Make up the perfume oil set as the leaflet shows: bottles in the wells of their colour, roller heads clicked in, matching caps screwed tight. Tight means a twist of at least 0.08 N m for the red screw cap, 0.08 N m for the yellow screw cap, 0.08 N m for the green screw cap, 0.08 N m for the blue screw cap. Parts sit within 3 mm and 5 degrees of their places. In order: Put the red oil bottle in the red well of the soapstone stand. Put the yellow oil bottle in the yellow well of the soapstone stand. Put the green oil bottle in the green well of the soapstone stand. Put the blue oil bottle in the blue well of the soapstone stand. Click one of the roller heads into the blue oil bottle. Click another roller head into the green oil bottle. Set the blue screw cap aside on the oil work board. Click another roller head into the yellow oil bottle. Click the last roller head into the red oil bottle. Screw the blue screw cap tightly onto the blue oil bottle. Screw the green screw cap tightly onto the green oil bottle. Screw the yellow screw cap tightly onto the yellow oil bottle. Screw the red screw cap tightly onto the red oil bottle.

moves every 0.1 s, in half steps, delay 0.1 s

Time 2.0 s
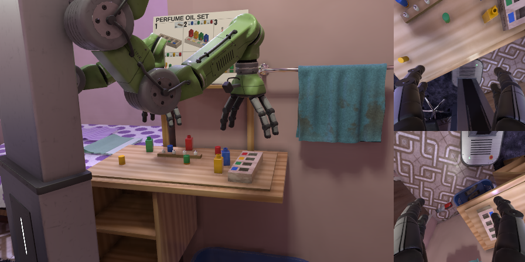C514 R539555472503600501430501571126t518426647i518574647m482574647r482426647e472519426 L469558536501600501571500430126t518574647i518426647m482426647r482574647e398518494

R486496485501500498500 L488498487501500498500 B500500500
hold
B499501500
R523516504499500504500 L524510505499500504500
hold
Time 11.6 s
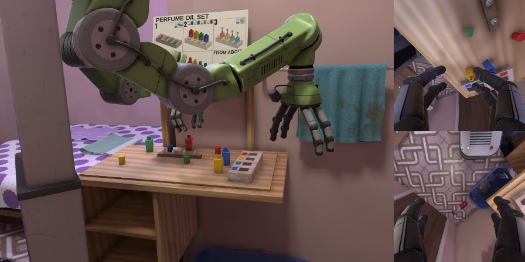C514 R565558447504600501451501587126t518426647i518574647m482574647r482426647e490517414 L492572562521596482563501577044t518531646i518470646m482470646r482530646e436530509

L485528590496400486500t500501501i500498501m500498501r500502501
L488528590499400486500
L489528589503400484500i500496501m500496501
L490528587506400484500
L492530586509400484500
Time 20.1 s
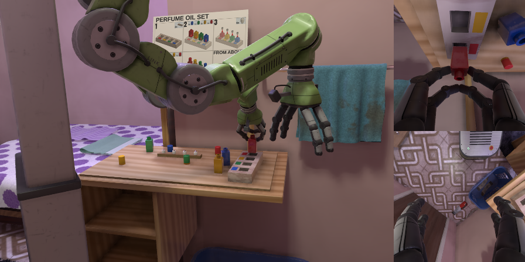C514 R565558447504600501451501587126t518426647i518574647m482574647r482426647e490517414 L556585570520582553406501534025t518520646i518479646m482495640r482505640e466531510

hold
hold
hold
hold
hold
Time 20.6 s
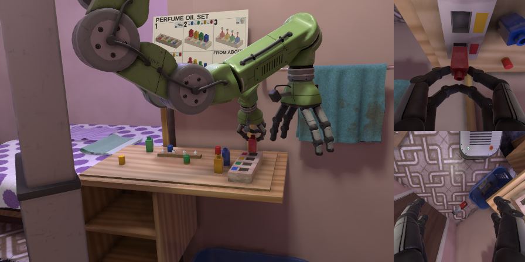C514 R565558447504600501452501587126t518426647i518574647m482574647r482426647e489517414 L556585570520583553406501534025t518520646i518479646m482495640r482505640e466530510

hold
hold
L496498499
hold
hold
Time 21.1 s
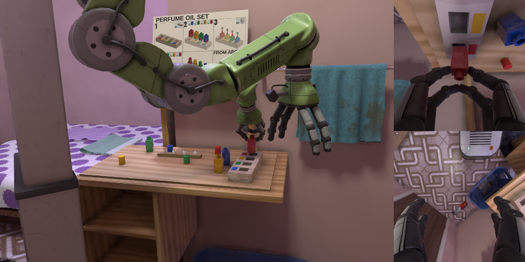C514 R564558447504600501452501588126t518426647i518574647m482574647r482426647e488517414 L555585570520583553406501534025t518520646i518479646m482495640r482505640e465531510

hold
hold
hold
L496506502501498498500
L497510503503498497500
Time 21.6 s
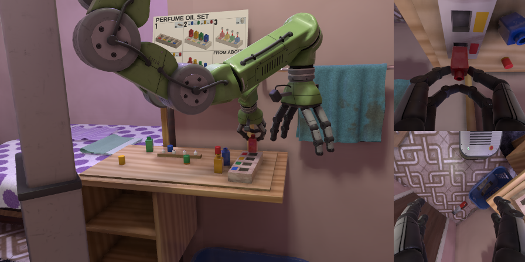C514 R566558447504600501451501587126t518426647i518574647m482574647r482426647e490517414 L556585570520582553406501534025t518520646i518479646m482495640r482505640e466530510

L497516500
L494518500501500498500
L494518500
L493514502
hold
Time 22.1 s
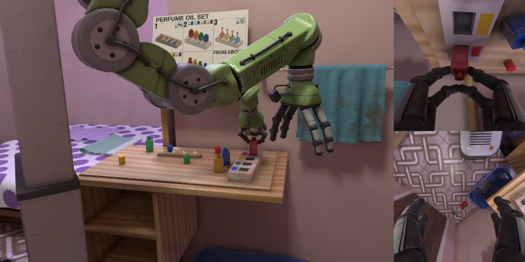C514 R564558446504600501452501588126t518426647i518574647m482574647r482426647e488517415 L557588570521581555406502533025t518521646i518479646m482495640r482505640e466530510

L490512499
L491512498
hold
L491510498
L490504499
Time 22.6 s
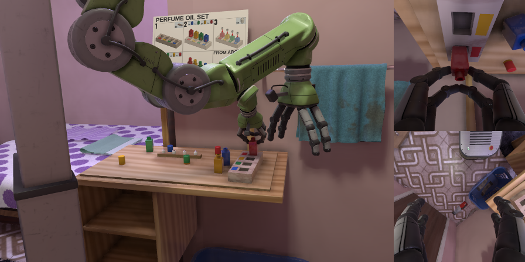C514 R564558446504600501452501588126t518426647i518574647m482574647r482426647e489517415 L556588570521581555406502533025t518521646i518480645m482495640r482505640e466530510

L490496499
L489490501
L492484501
hold
hold
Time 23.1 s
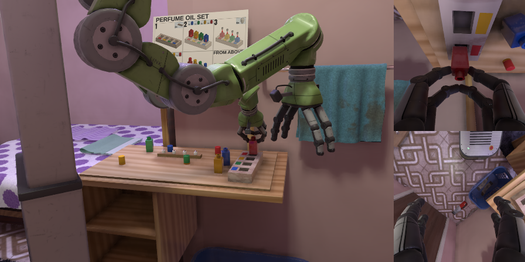C514 R566558447504600501451501587126t518426647i518574647m482574647r482426647e490517414 L557586570520581555406501533025t518521646i518480645m482495640r482505640e466531509

hold
hold
hold
hold
hold
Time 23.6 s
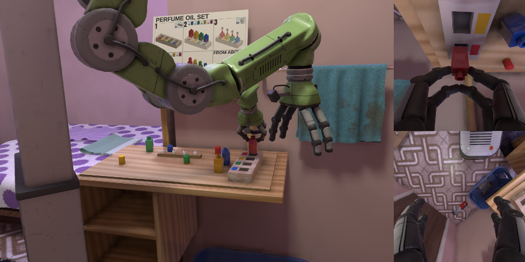C514 R564558446504600501452501588126t518426647i518574647m482574647r482426647e488517414 L556586570521581554406501534025t518521646i518480645m482495640r482505640e465531509

hold
Li500535482
hold
L497500500
L499500502
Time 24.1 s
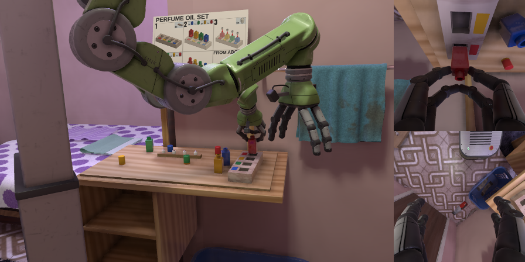C514 R565558447504600501452501587126t518426647i518574647m482574647r482426647e489517414 L556586570520581555406501533025t518521646i518480645m482495640r482505640e466531509

hold
hold
L493502502
hold
hold
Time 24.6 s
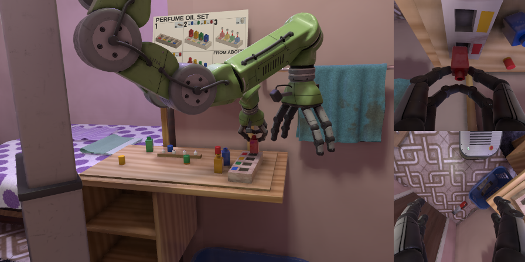C514 R566558447504600501451501587126t518426647i518574647m482574647r482426647e490517414 L557586570520581555406501533025t518521646i518480645m482495640r482505640e467530510

L493506502
L492510503499500502500
L490514505
L490512505
L492512501
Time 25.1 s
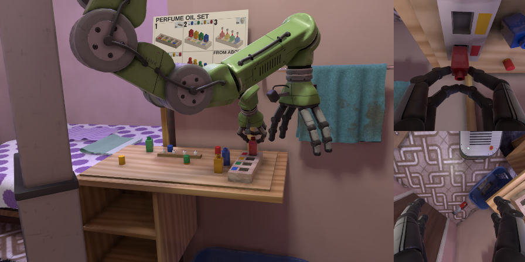C514 R564558447504600501452501588126t518426647i518574647m482574647r482426647e488517415 L556588570520582554406501534025t518521646i518480645m482495640r482505640e466530510

L493508496
L494506495
hold
hold
hold
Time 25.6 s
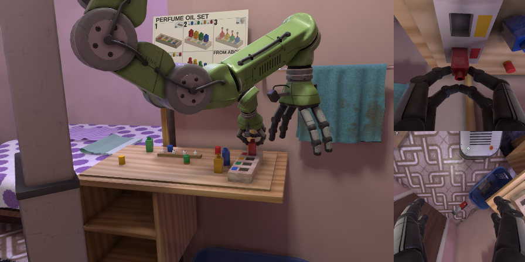C514 R565558447504600501452501587126t518426647i518574647m482574647r482426647e489517414 L556590570520582554406501533025t519521646i518480645m482495640r482505640e466531510

L493510502
L493520502
L493522502
L496518502
L496512502
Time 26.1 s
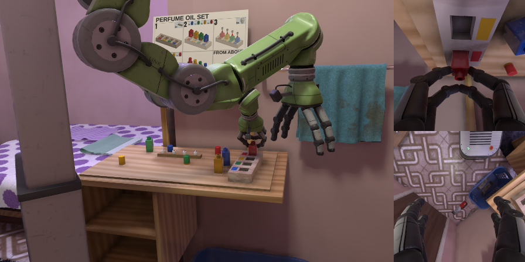C514 R565558446504600501451501587126t518426647i518574647m482574647r482426647e490517415 L556593570519582555406500533025t518521646i518480645m482495640r482505640e468530510

hold
hold
hold
Lt500480492i500527488m500514493r500486493
Lt500493498i500510497m500505498r500495498
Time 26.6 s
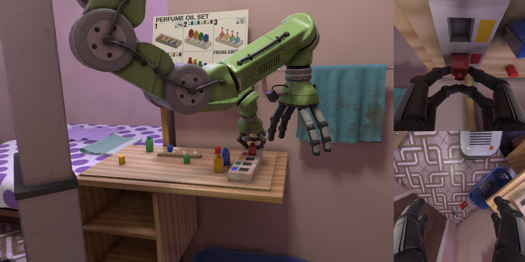C514 R563558447504600501452501588126t518426647i518574647m482574647r482426647e488517415 L556594570520582554406501534025t518521646i518479645m482495640r482505640e466530510

L491502498t500501500i500500501m500499500r500501500
Lt500502500i500499500
Lt500502500m500499500r500501500
Lt500502500i500499499m500498500r500502500
Lt500506500i500495500m500492502r500508502
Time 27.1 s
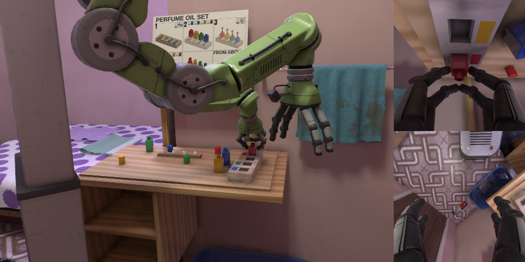C514 R565558446504600501451501587126t518426647i518574647m482574647r482426647e490517414 L556594570520582554406501533031t518524646i518477646m482492641r482507641e467531510

Lt500506500i500493500m500485504r500515504
Li500495500m500484504r500516504
Lt500501500i500498500m500487503r500513503
Li500500501m500492502r500508502
hold
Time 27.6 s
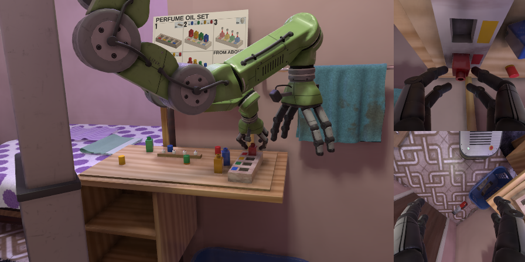C514 R565558446504600501451501587126t518426647i518574647m482574647r482426647e490517415 L556594570520582554406501533043t518530646i518471646m482476645r482524645e468530510

Lr500503501
hold
Lm500499500
L494494498
L497480497
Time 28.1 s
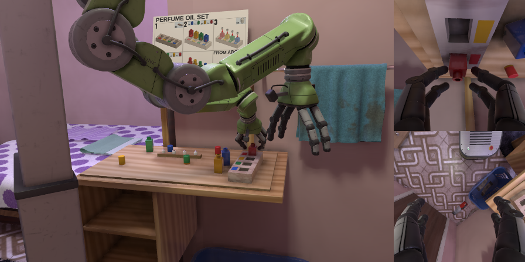C514 R563558447504600501452501588126t518426647i518574647m482574647r482426647e488517414 L555594571520582554406501534043t518529646i518471647m482472646r482529647e466531510

L496462499
L488442495
L477434490497498500500
L459448480496498502500
L443472471493496502500t500502501i500498500m500498501r500502500
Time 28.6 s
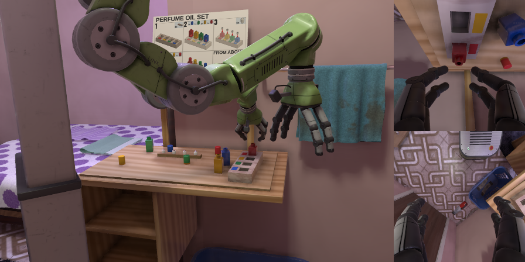C514 R566558447504600501451501587126t518426647i518574647m482574647r482426647e490517414 L554581569520582554406501533042t518529646i518471647m482471646r482529647e463532508

L425498461492494503500
L413514454490494505500t500501500m500498500
L407524448489494504500
L407526448489494504500
L419528453489494504500
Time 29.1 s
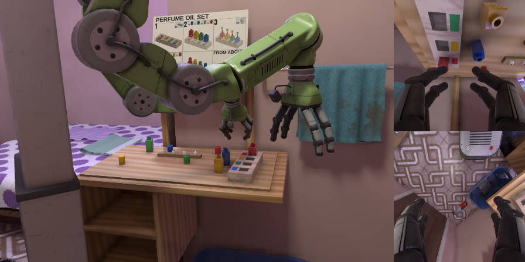C514 R565558446504600501452501588126t518426647i518574647m482574647r482426647e489517415 L534581556516586548404501530046t518531647i518469647m482469646r482531647e444537501

L433528461492496503500
L454528471495498503500
L470526482
L487518491499498502500
hold
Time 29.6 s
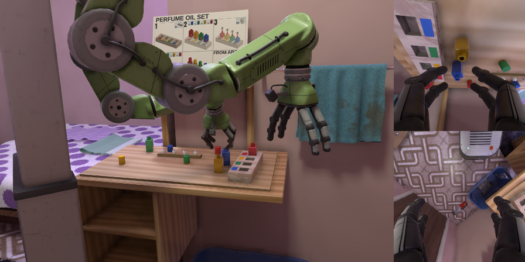C514 R564558447504600501452501588126t518426647i518574647m482574647r482426647e488517415 L521587549513589544404500528046t518531647i518469647m482469646r482531647e435539497

L496504502
hold
hold
hold
hold
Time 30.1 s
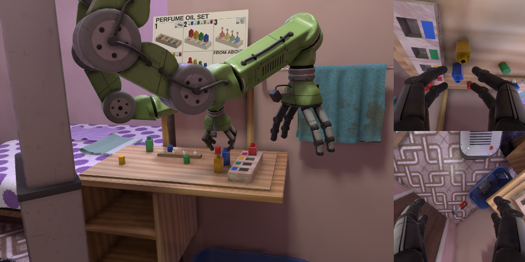C514 R566558446504600501451501587126t518426647i518574647m482574647r482426647e490517415 L522587549512589544403500526046t518531647i518469647m482469646r482531647e437539497

hold
L490518502498498499500
L487536499498494499500
L487546499
L491546498500496500500
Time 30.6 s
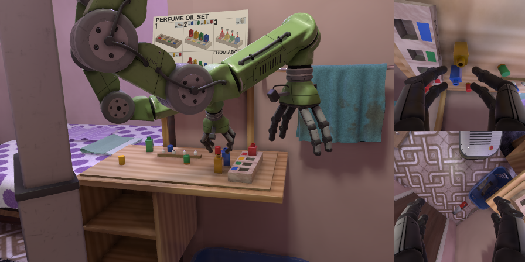C514 R564558447504600501452501587126t518426647i518574647m482574647r482426647e489517415 L520592549511589544403501524046t518531647i518469647m482469646r482531647e434540497

L493538496
L496526499
L497514500
hold
hold
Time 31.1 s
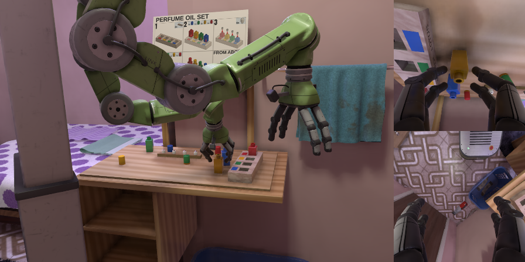C514 R564558447504600501452501588126t518426647i518574647m482574647r482426647e489517415 L520599548511589544403500523046t518531647i518469647m482469646r482531647e435540497

Lt500497500i500503500m500502500r500497500
Lt500492500i500509500m500508500r500491500
Lt500488500i500512500m500512500r500488500
Lt500488500i500512500m500512500r500488500
Lt500499499i500503499m500502499r500497499
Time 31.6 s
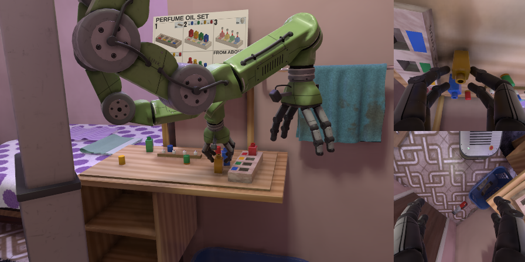C514 R565558446504600501451501587126t518426647i518574647m482574647r482426647e490517415 L521599548511589544403500523029t518522647i518477647m482478647r482521647e436540497

Lt500490495i500518492m500514494r500486493
Lt500479489i500532483m500526486r500473485
L496502502t500473487i500536480m500530483r500470482
Lt500474488i500535482m500519490r500481490
Lt500471487i500538480m500520490r500481490
